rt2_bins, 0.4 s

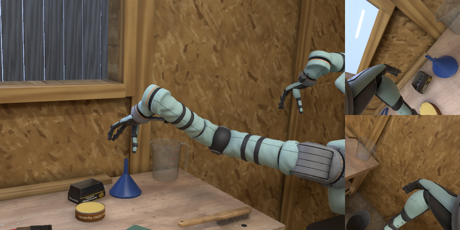R 405 10 307, 0 0 -100, 100 0 0, 81, tips 13 -10 103, 18 89 104, 3 89 105. L 492 650 212, 8 26 -96, -97 -20 -14, 81, tips 13 19 99, 18 -96 101, 3 -97 100. Camera -699 1206 568, 83 -52 -19, -52 -85 4

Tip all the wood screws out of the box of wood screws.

0 128 128 128 128 128 128 0 128 128 128 128 128 128 128 128 128 189 144 99 143 121 140 0 128 128 128 128 128 128 128 128 128
